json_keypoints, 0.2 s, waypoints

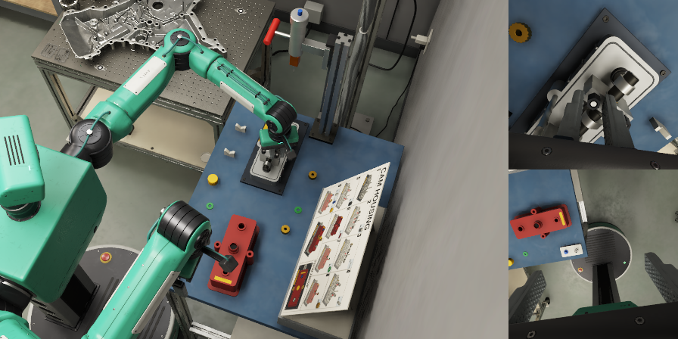R 501 -18 523, 0 0 -100, 0 -100 0, 110. L 512 532 104, -1 0 -100, -87 -50 1, 21. Base. Camera 747 -351 1672, -16 45 -88, 94 34 1
{"right": {"points": [501.1, -17.6, 643.5, 500.9, 47.2, 523.3, 500.9, -82.8, 523.6]}, "left": {"points": [513.1, 532.1, 223.9, 494.6, 521.4, 104.0, 530.2, 541.8, 103.7]}, "base": [0.0, 0.0, 0.000]}

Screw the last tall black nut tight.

{"right": {"points": [500.8, -17.6, 643.6, 500.7, 47.2, 523.4, 500.7, -82.8, 523.7]}, "left": {"points": [512.8, 531.8, 223.4, 501.3, 528.0, 103.5, 522.3, 534.7, 103.3]}, "base": [-0.1, 0.0, 0.000]}
